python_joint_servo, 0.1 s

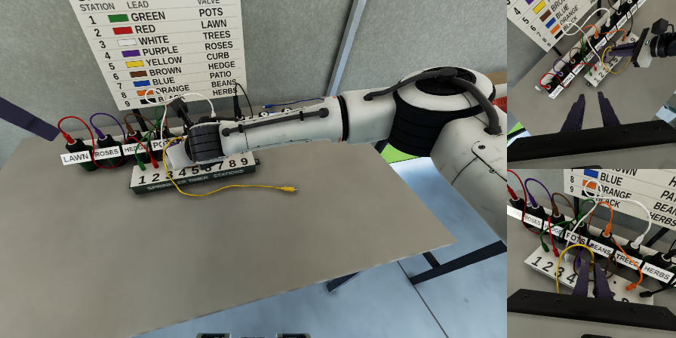R joints 90 -2 -107 85 45 -53 77, 555 172 82, 61 38 -70, 53 -85 0, 11. L joints 111 80 -82 112 102 -95 8, 428 367 270, 31 -15 -94, -43 -90 0, 32. Torso joints 330. Base. Head 0 50. Camera 147 0 495, 64 0 -76, 0 -100 0
right.servo_j([1.572, -0.033, -1.866, 1.475, 0.783, -0.920, 1.337])
right.gripper.move(0.011)
left.servo_j([1.934, 1.403, -1.434, 1.952, 1.772, -1.657, 0.146])
left.gripper.move(0.032)
torso.move(0.330)
base.move(0.000, 0.000, 0.000)
head.move(0.002, 0.870)

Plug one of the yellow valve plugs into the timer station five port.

right.servo_j([1.565, -0.034, -1.869, 1.468, 0.778, -0.915, 1.337])
right.gripper.move(0.000)
head.move(0.005, 0.868)
